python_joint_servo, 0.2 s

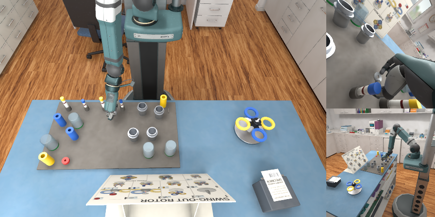R joints 20 47 125 -29 -9, 514 -153 35, -1 -10 -99, 98 -21 1, 12, tips 17 25 107, 18 61 109, 6 44 65. Torso joints 748. Base. Camera 1039 51 862, -56 5 -83, 2 100 4
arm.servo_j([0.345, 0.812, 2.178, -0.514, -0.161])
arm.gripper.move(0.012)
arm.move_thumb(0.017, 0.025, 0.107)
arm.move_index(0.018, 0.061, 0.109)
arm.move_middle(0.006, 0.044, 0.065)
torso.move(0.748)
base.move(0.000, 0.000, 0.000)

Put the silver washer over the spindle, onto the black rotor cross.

arm.servo_j([0.326, 0.692, 2.223, -0.441, -0.164])
arm.gripper.move(0.000)
arm.move_thumb(0.017, 0.027, 0.105)
arm.move_index(0.019, 0.057, 0.106)
